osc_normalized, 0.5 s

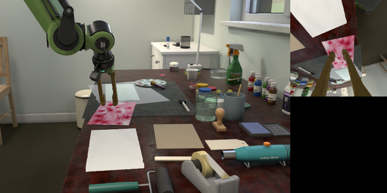R 559 -212 87, 34 26 -90, -60 80 0, 25. Camera -133 -969 386, 73 62 -27, 65 -76 0

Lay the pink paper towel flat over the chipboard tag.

[-0.001, 0.045, -0.360, 0.002, -0.001, -0.017, 0.48]
